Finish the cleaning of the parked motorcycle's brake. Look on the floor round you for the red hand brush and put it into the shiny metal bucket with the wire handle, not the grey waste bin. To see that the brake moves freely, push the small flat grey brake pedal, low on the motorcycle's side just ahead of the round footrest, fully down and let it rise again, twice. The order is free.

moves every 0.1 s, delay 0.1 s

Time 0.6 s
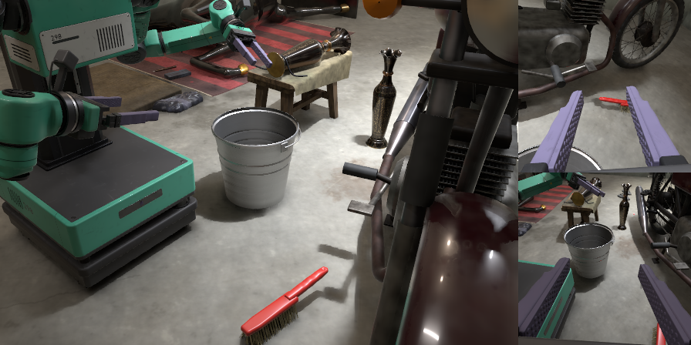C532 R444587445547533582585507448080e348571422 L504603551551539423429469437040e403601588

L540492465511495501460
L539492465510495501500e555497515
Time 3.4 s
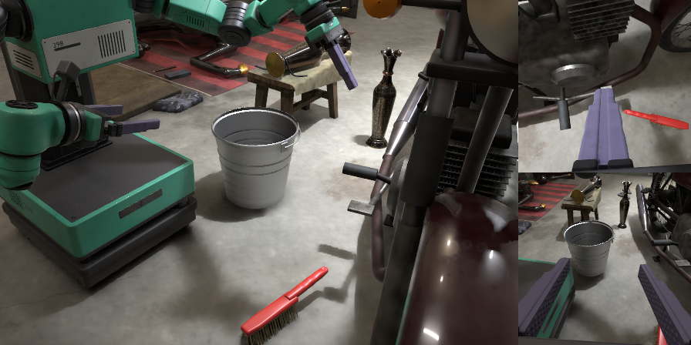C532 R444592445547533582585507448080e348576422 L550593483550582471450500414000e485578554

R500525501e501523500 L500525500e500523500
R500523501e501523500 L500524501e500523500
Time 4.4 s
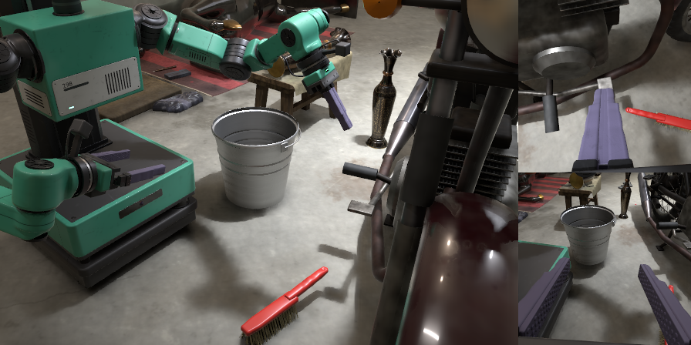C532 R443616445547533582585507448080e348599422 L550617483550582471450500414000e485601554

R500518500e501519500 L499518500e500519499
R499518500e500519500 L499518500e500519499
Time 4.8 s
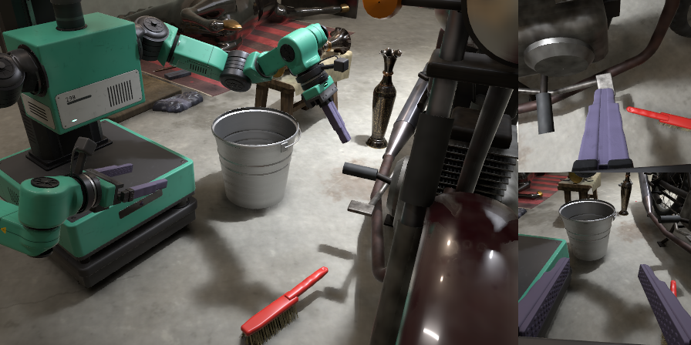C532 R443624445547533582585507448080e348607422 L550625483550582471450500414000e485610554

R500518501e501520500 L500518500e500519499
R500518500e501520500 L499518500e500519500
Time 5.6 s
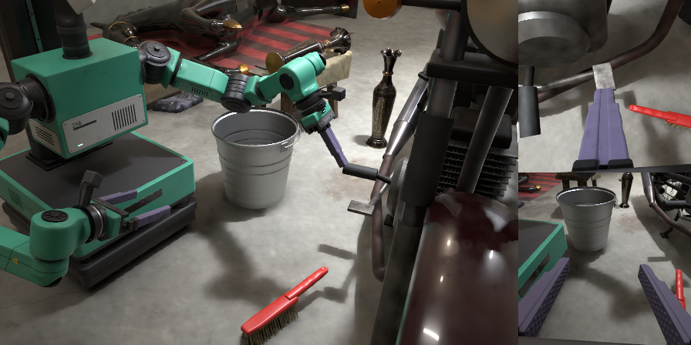C532 R444641445547533582585507448080e348624422 L550642483550582471450500414000e485626554

R500515500e501519499 L499516500e501518499
R500512500e501517499 L499512500e501516498
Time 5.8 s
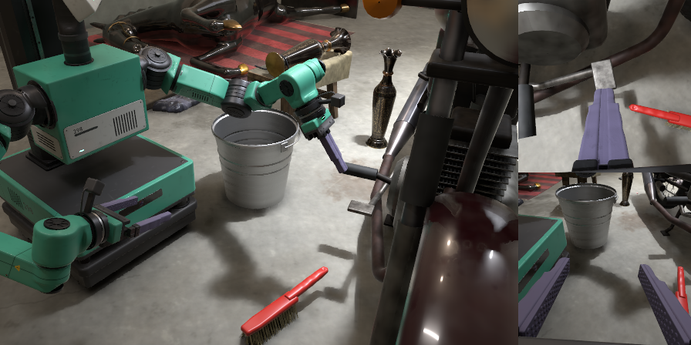C532 R443645445547533582585507448080e348628422 L550646483550582471449500414000e485630554

R500507500e501511500 L500506500e501510498
L500501501
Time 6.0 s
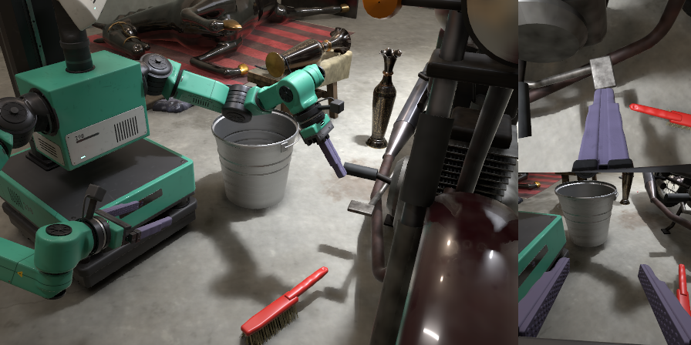C532 R443648445547533582585507448080e348631422 L550649483550582471450500414000e485633554

hold
hold
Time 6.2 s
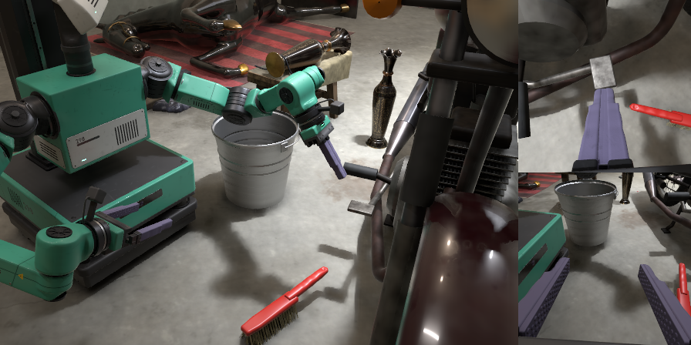C532 R443648445547533582585507448080e348632422 L550649483550582471450500414000e485634554

hold
hold
hold
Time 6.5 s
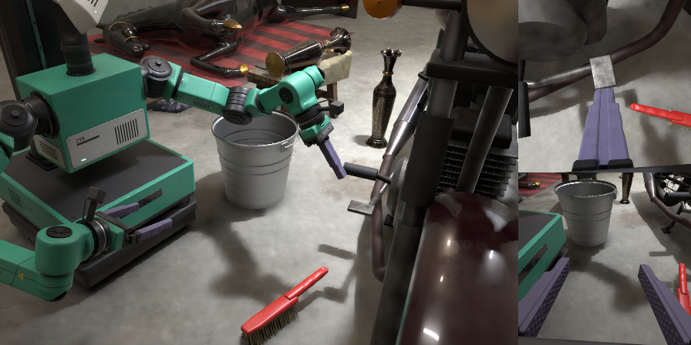C532 R443648445547533582585507448080e348632422 L550649483550582471450500414000e485634554

Le503491506
L500499499e505483511
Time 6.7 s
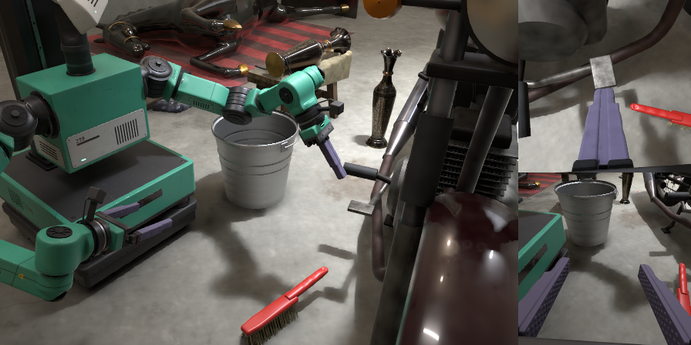C532 R444648445547533582585507448080e348632422 L550649483550582471449500414000e485634554

L500499500e505481512
Le504482511
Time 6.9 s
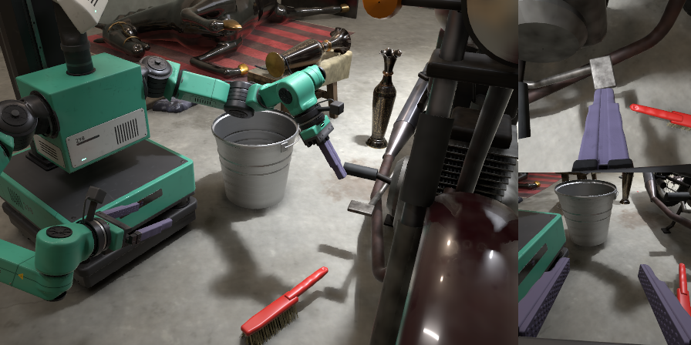C532 R443648445547533582585507448080e348632422 L550649482550581471450501414000e487631556

Le504481509
Le503482508
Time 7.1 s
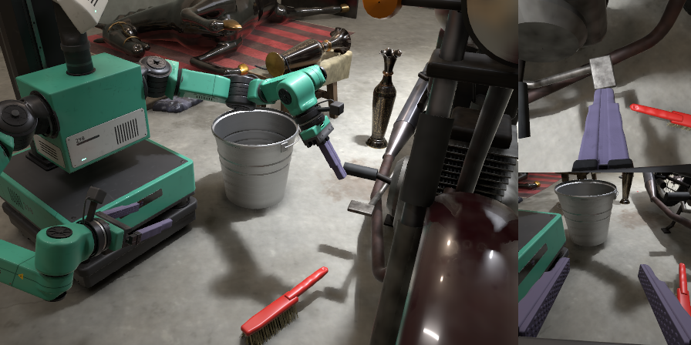C532 R443648445547533582585507448080e348632422 L550649483550581471450501414000e487627559

Le502483507
Le501482508
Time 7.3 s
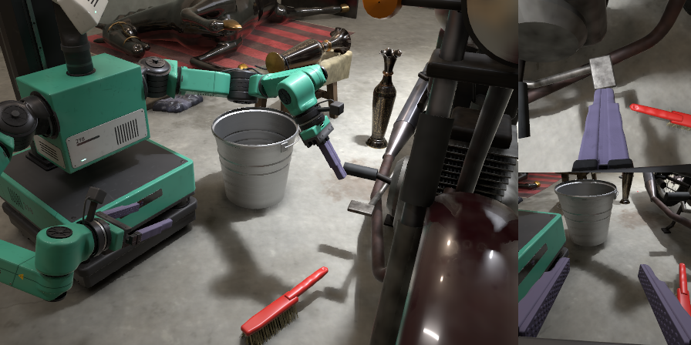C532 R444648445547533582585507448080e348632422 L550649483550581471450501414000e488623560

Le501483505
hold
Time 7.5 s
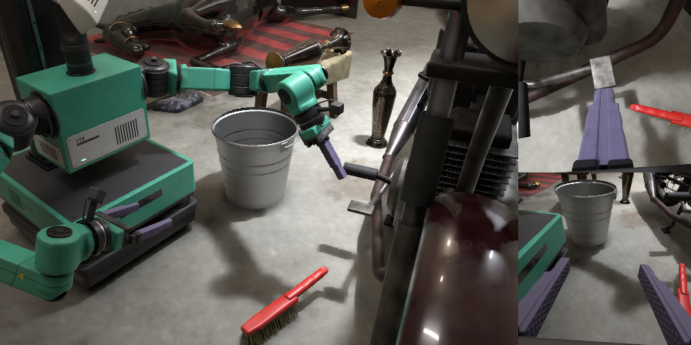C532 R444648445547533582585507448080e348632422 L550649483550581471450500414000e488619562

hold
hold
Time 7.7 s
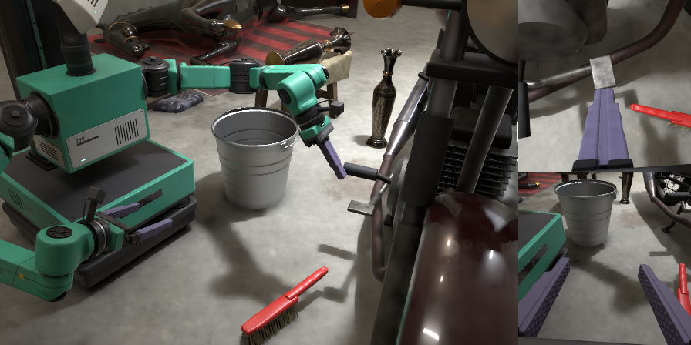C532 R444648445547533582585507448080e348632422 L550649483550581471450500414000e488616563

L507506497
L516514493
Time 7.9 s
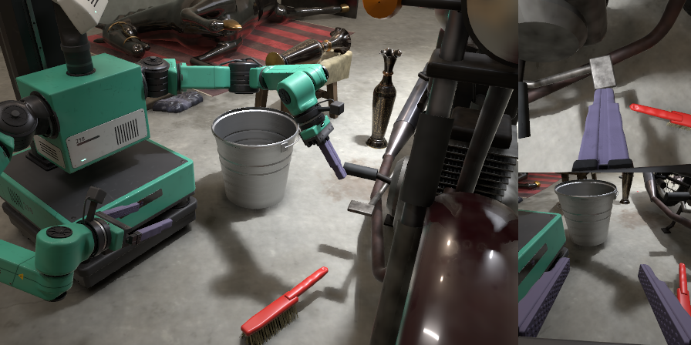C532 R443648445547533582585507448080e348632422 L551649483550581471450500414000e489617563

L523521489
L527524487
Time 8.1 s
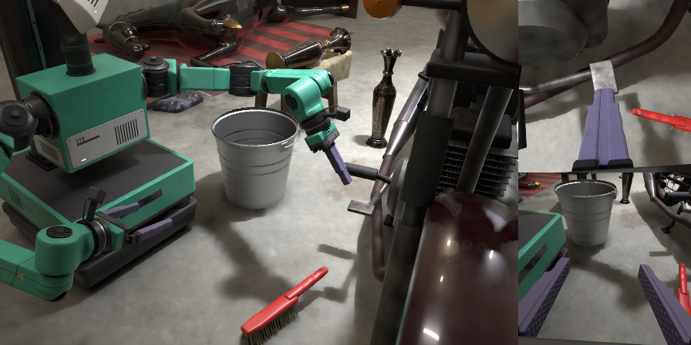C532 R444648445547533582585507448080e348632422 L555653481550582471450500414000e489617560

L523526489
L516526492
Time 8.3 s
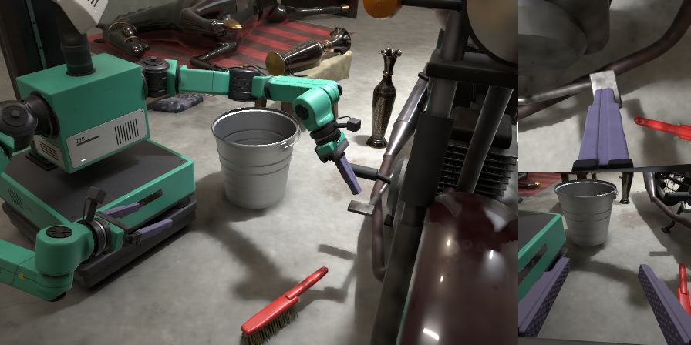C532 R444648445547533582585507448080e348632422 L561659478549582471450500414000e489619554

L509526495
L504526498
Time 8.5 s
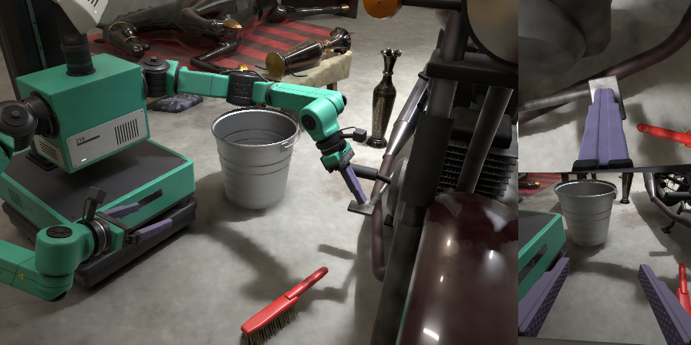C532 R444648445547533582585507448080e348632422 L563664476550582471450500414000e488620550

L501525500
L500528501
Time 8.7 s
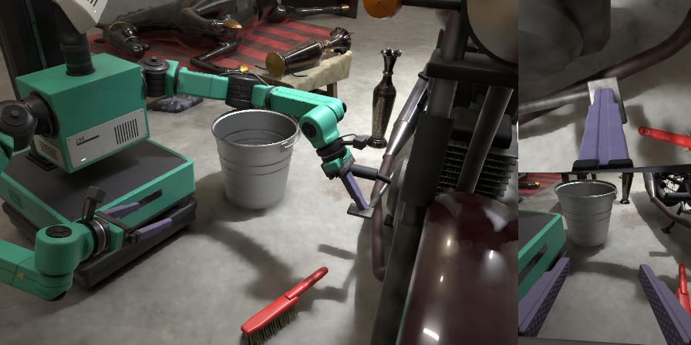C532 R443648445547533582585507448080e348632422 L564668476550581470449500414000e488622549

L500525502
L500522502
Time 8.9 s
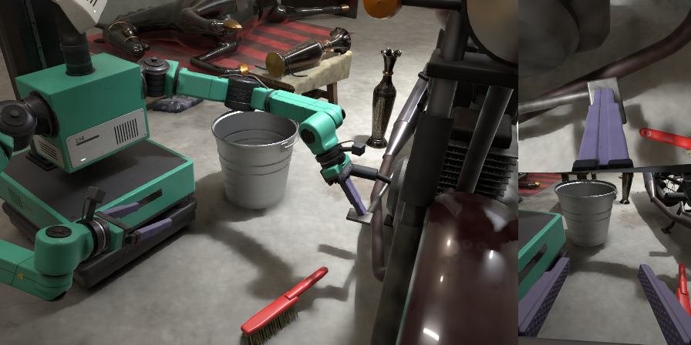C532 R443648445547533582585507448080e348632422 L564672476551581470449500414000e488624549

L500520502
L500519501
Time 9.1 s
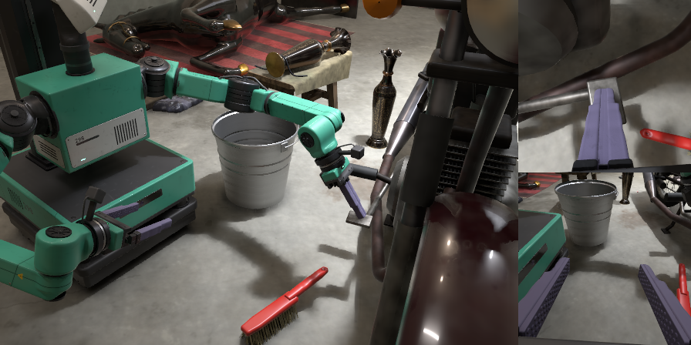C532 R443648445547532582585507448080e348632422 L564674476551581470449500414000e488625549

L500518501
L500517501
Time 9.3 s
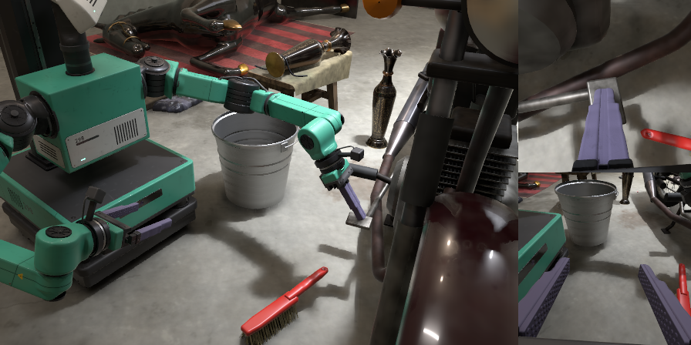C532 R443648445547532582585507448080e348632422 L564675476551581470450500414000e487625549

L500516501
hold
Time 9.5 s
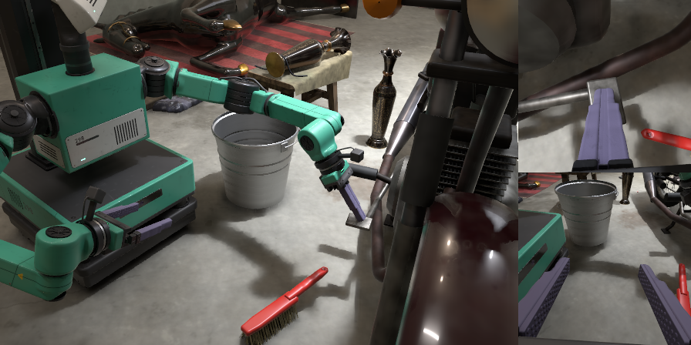C532 R443648445547532582585507448080e348632422 L564676476551581470450500414000e487625549

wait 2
L500514501
L500515501
L500516501
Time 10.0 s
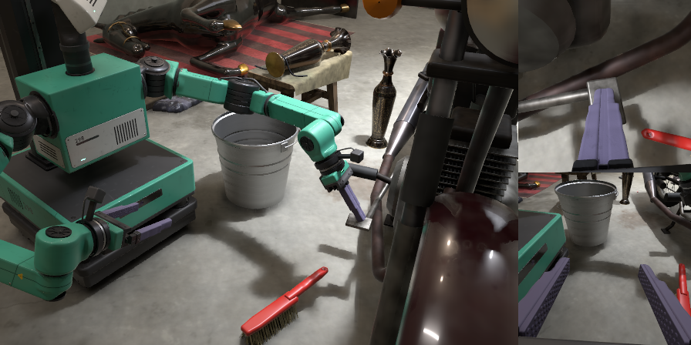C532 R443648445547532582585507448080e348632422 L564676476551581470450500414000e487626549

L500517501
hold
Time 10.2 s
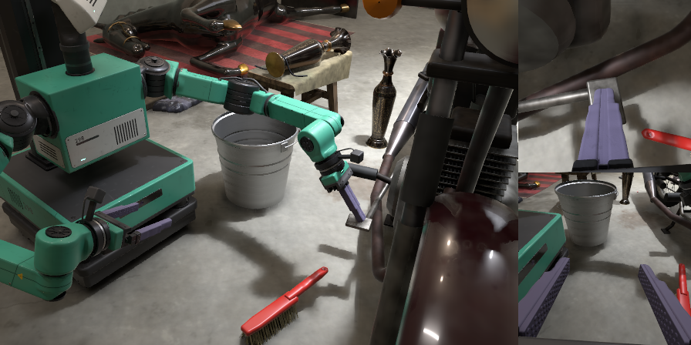C532 R443648445547532582585506448080e348632422 L564676476551581470450500414000e487626549

L500515501
L500510501
L500502501
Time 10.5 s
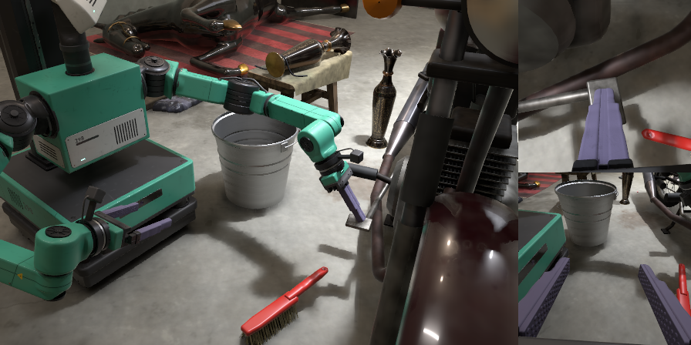C532 R443648445547532582585506448080e348632422 L564676476551580470450500414000e487626549

L500492501
L500484501
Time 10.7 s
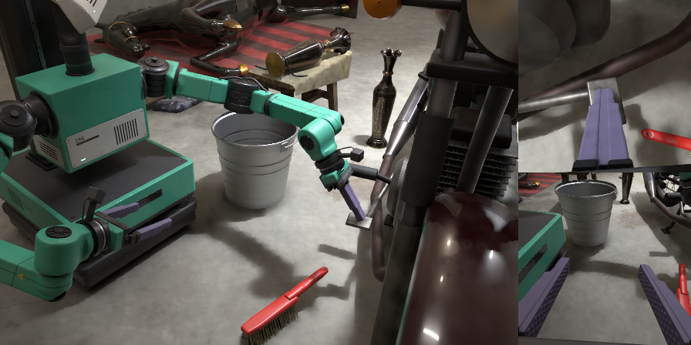C532 R443648445547532582585507448080e348632422 L564674476551581470450500414000e488625549

L500480501
L500480501
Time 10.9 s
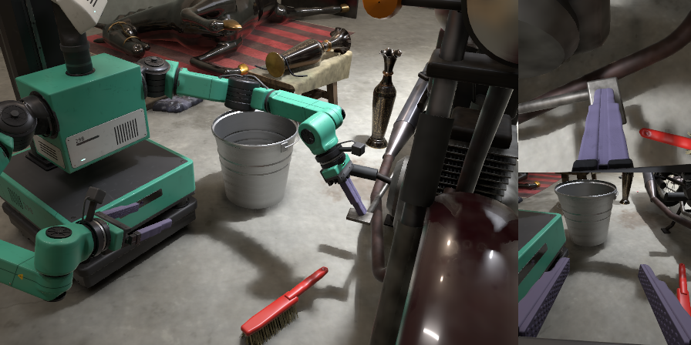C532 R443648445547532582585507448080e348632422 L564670476551581471450500414000e488623549

L500484501
L500489500
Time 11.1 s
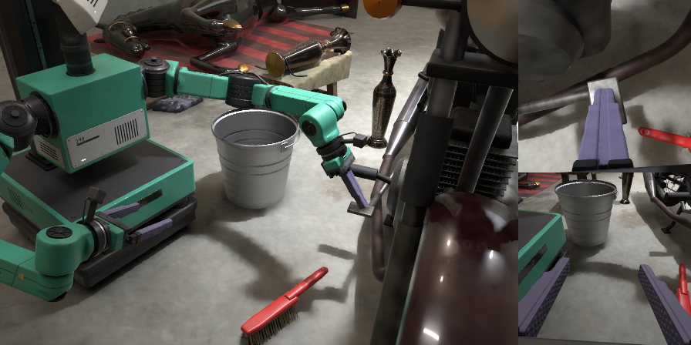C532 R443648445547532582585507448080e348632422 L564665476550581471450500414000e488621549

L500495500
L499506500
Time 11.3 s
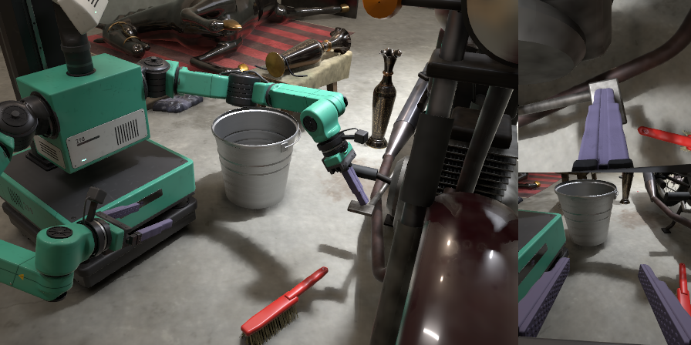C532 R444648445547533582585507448080e348632422 L564663476550582471450500414000e488620549

L499517500
L500523500
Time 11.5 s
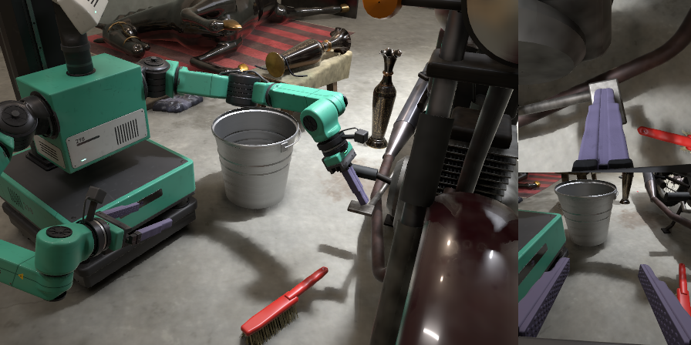C532 R444648445547533582585507448080e348632422 L564664476550582471450500414000e488620549

L500526501
L500530502
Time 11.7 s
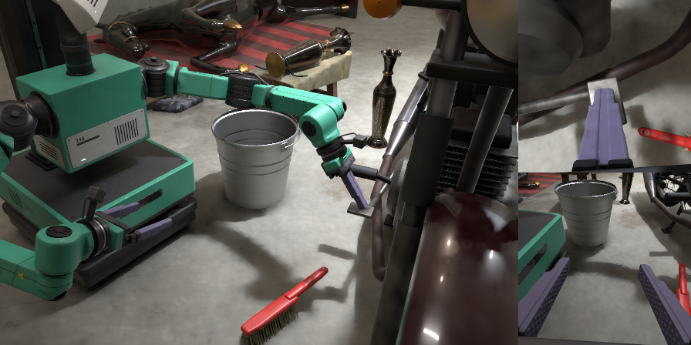C532 R443648445547533582585507448080e348632422 L564667476551581470449500414000e488622549

L500527502
L500524502
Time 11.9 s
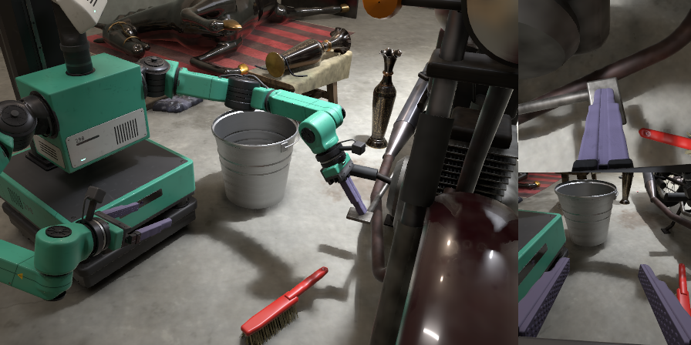C532 R443648445547532582585507448080e348632422 L564672476551581470449500414000e488624549

L500520502
L500519502
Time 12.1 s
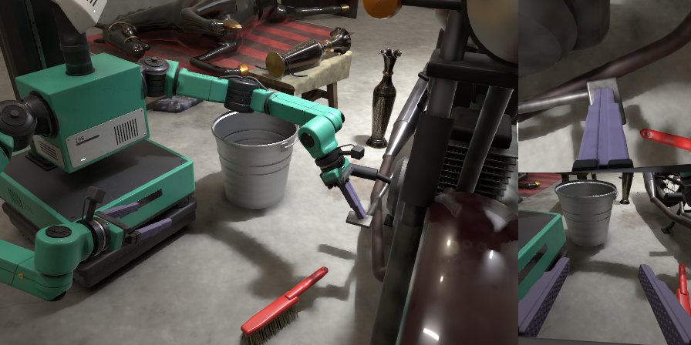C532 R443648445547532582585507448080e348632422 L564674476551580470449500414000e488625549

L500518502
L500518502
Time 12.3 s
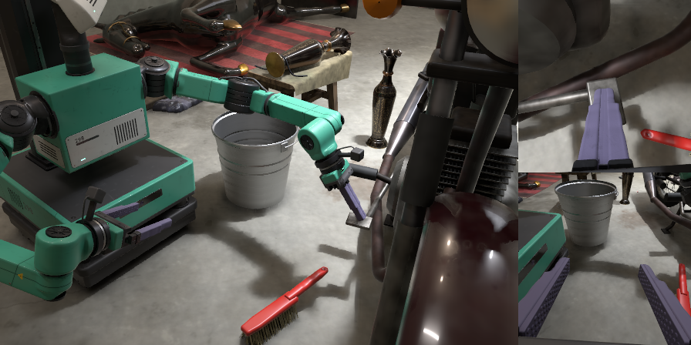C532 R443648445547532582585507448080e348632422 L564675476551580470449500414000e487625549

L500517502
L500517502
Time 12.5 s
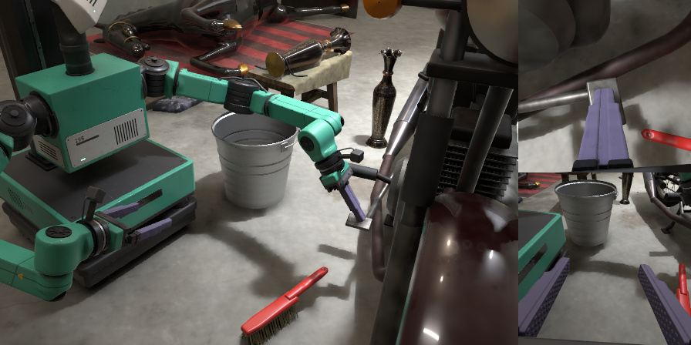C532 R443648445547532582585507448080e348632422 L564676476551580470450500414000e487626549

hold
hold
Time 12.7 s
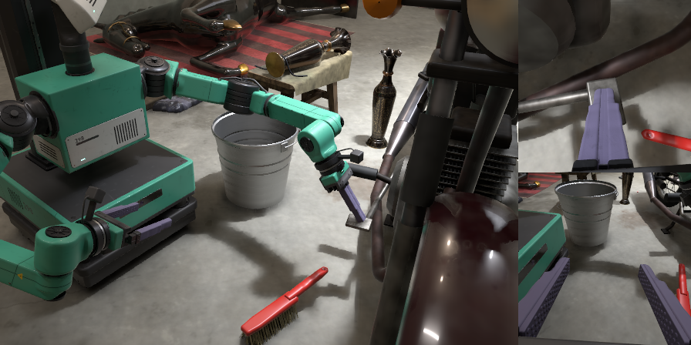C532 R443648445547532582585506448080e348632422 L564676476552580470450500414000e487626549

L500508501
L500499501
L500489502
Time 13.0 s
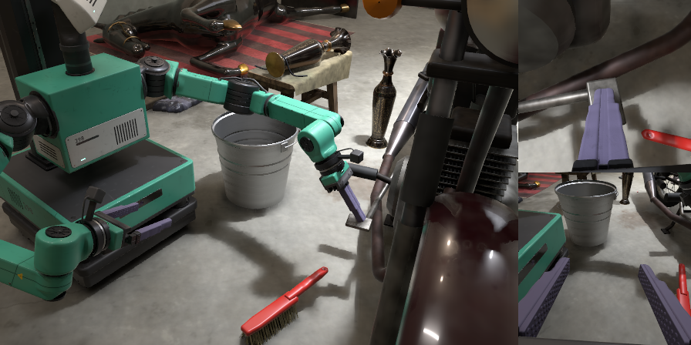C532 R443648445547532582585507448080e348632422 L564676476551580470450500414000e487626549

L500484502
L500480502
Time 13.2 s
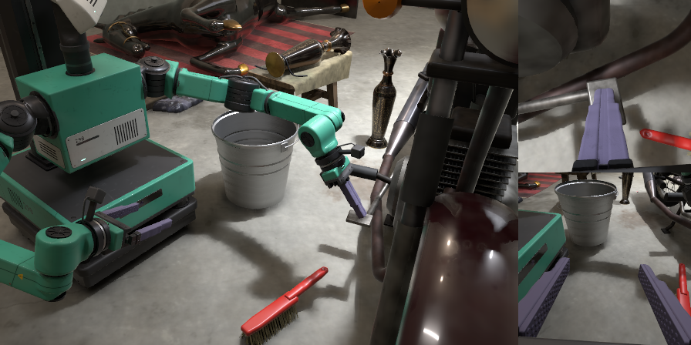C532 R443648445547532582585507448080e348632422 L564672476551581470449500414000e488624549

L499479502501501501500
L495479503503507500500
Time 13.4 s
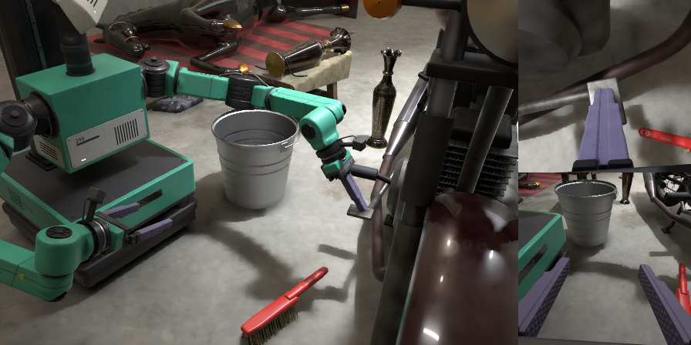C532 R443648445547532582585507448080e348632422 L564667476551581471449500414000e488622549

L491478504505513498540
L489478504507516496540
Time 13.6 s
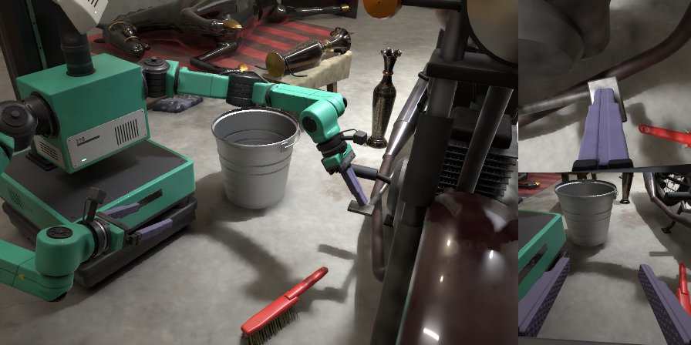C532 R444648445547533582585507448080e348632422 L563663476549582470446502416000e488620550

L487482503507516496540
L486485500507516496540
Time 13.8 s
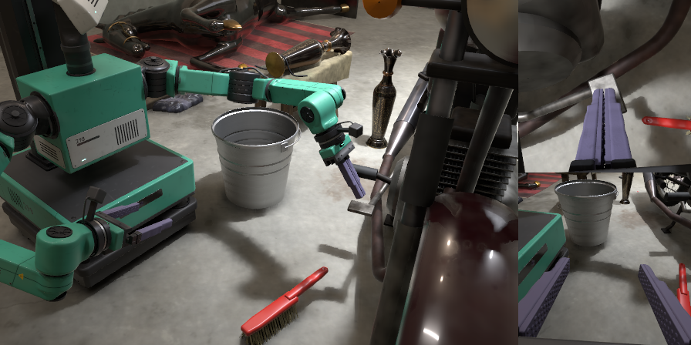C532 R444648445547533582585507448080e348632422 L561658477548582469437508423016e489619553

L484489496506516496540
L482493492506516496500
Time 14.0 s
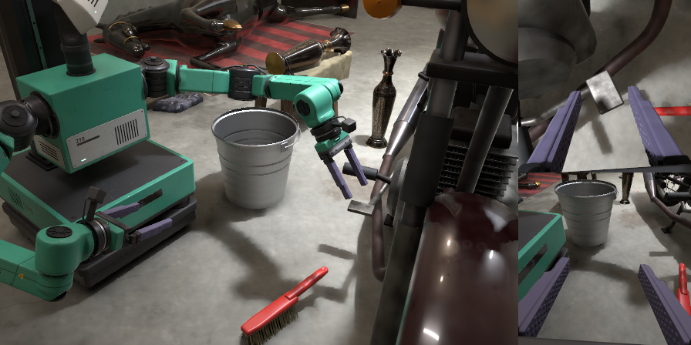C532 R443648445547533582585507448080e348632422 L558655477547582467428514432056e489618555

L481497491507516496500
L481501489506516496500
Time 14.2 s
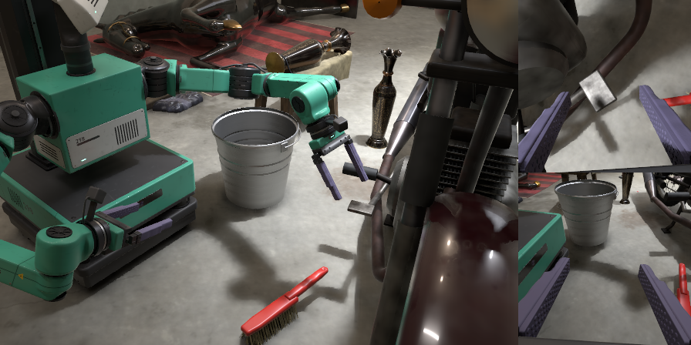C532 R443648445547533582585507448080e348632422 L554653476546582465421519441080e489618556

L482504488506516496500
L483508489506516496500
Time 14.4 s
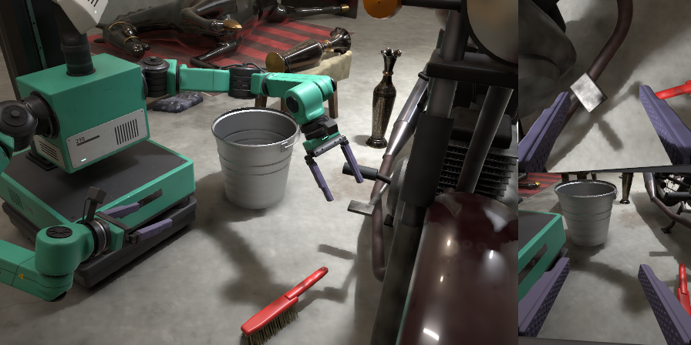C532 R443648445547533582585507448080e348632422 L550654473544582464416524452080e489618556

L485512491506516496500
L487515492506516496500
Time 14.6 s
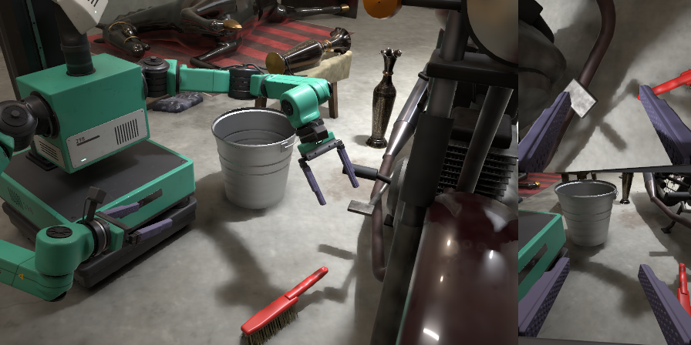C532 R443648445547533582585507448080e348632422 L546655471542583463411529464080e489618556

L489517493505517496500
L491520494505517495500
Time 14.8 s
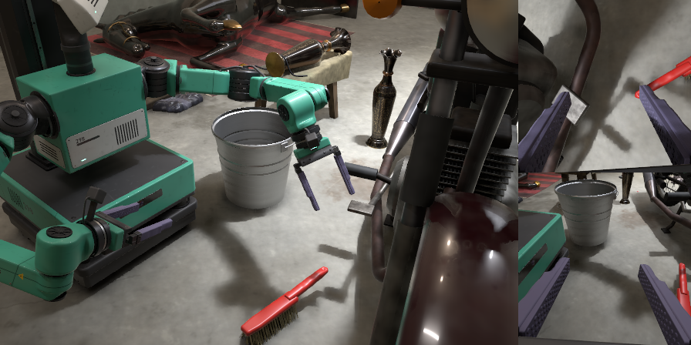C532 R444648445547533582585507448080e348632422 L544659469540583462409533476080e489620556

L492522496505516495500
L492522495505516495500
